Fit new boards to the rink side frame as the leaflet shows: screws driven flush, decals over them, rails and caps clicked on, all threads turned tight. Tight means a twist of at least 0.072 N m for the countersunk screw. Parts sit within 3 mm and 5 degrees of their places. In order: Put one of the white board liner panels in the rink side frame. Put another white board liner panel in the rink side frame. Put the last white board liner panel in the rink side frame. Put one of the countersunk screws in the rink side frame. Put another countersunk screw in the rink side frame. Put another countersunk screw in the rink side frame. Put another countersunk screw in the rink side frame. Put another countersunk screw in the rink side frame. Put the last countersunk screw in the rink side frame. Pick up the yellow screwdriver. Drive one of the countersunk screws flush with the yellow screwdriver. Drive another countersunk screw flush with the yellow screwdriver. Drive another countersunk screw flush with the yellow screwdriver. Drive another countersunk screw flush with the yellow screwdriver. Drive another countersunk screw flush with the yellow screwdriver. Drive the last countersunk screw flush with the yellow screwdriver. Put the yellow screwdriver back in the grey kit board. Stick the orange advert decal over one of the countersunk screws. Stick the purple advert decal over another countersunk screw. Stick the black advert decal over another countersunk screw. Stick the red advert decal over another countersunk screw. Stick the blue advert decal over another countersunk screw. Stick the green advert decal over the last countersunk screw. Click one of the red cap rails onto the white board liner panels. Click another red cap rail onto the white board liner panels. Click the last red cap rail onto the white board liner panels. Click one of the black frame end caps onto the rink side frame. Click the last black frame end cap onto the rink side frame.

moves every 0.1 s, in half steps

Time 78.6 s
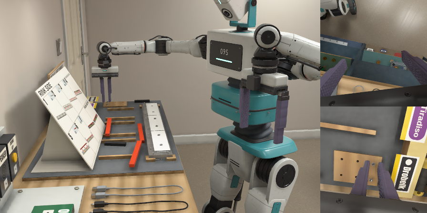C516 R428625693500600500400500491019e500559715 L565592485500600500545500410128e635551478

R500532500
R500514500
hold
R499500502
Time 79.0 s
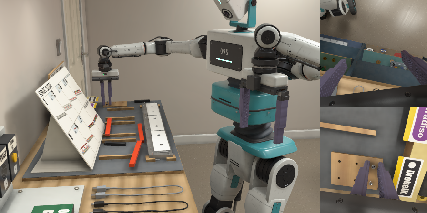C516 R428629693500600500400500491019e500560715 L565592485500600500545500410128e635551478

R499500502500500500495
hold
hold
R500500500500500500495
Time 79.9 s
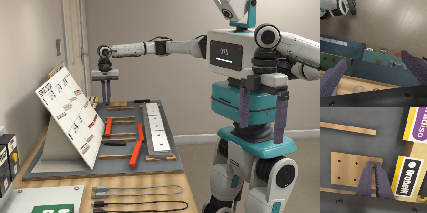C516 R428629693500600500400500491008e500560715 L565592485500600500545500410128e635551478

R500480500
R500462500
R502458501
R500464500
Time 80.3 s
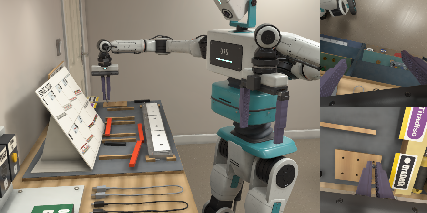C516 R428622693500600500400500491008e500558715 L565592485500600500545500410128e635551478

R500480500
hold
hold
R524500481
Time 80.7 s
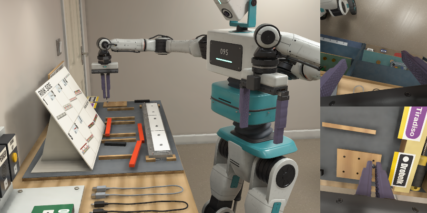C516 R428620693500600500400500491008e500558715 L565592485500600500545500410128e635551478

R548498461
R568496448
R578496441
R582496439
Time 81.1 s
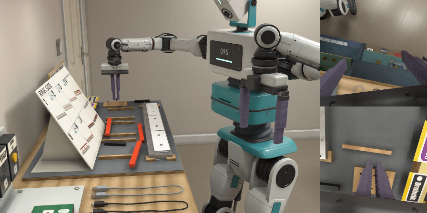C516 R441620683499600500400499491008e506556720 L565592485500600500545500410128e635551478

R580496437
R582498436
R582498436
R583496437
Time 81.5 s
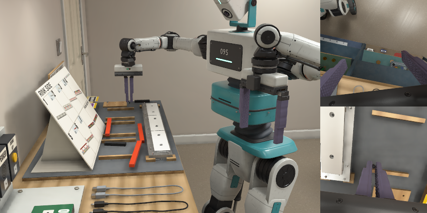C516 R461619667499600500400499491008e511554723 L565592485500600500545500410128e635551478

R583496437
R582498436
R582498436
R576498439
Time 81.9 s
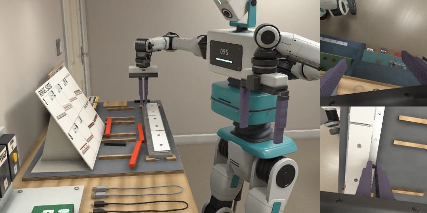C516 R477618655499600500400499491008e510555723 L565592485500600500545500410128e635551478

R569502446
R548518461
R525530479
R510522493
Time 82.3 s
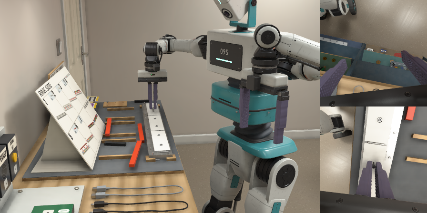C516 R488622647500600500400500491008e506557720 L565592485500600500544500410128e635551478

hold
R500500500
hold
hold
R500506500
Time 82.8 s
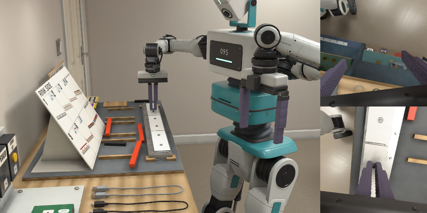C516 R488622647500600500400500491008e506558720 L565592485500600500545500410128e635551478

R500510500
R500512500
R499512502
hold
